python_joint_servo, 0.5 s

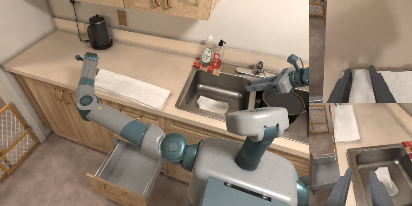R joints 132 43 -92 128 -67 44 22, 446 16 1207, 26 72 -64, 94 -34 0, 36. L joints 115 86 -109 61 71 -71 75, 485 954 943, 26 44 -86, 95 7 32, 35. Torso joints 604. Camera -374 130 1834, 65 28 -71, 38 -93 -2
right.servo_j([2.299, 0.745, -1.612, 2.236, -1.169, 0.761, 0.387])
right.gripper.move(0.036)
left.servo_j([2.003, 1.506, -1.897, 1.065, 1.239, -1.236, 1.303])
left.gripper.move(0.035)
torso.move(0.604)

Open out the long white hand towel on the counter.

left.servo_j([1.999, 1.502, -1.898, 1.059, 1.243, -1.232, 1.301])
left.gripper.move(0.000)
